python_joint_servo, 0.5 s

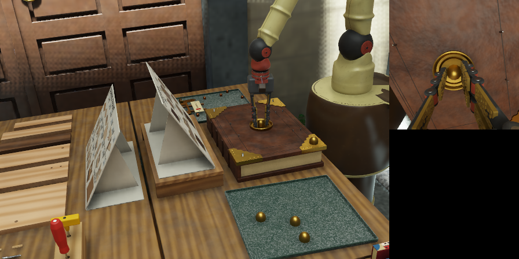R joints 1 -1 37 110 1 34 114, 464 -7 972, 0 0 -100, 90 -44 0, 28. Torso joints 259. Base. Camera 1263 1250 1720, -34 -82 -46, -91 42 -7
arm.servo_j([0.023, -0.011, 0.644, 1.912, 0.010, 0.595, 1.991])
arm.gripper.move(0.028)
torso.move(0.259)
base.move(0.000, 0.000, 0.000)

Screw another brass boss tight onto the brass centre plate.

arm.servo_j([0.021, -0.012, 0.644, 1.913, 0.003, 0.593, 2.000])
arm.gripper.move(0.043)
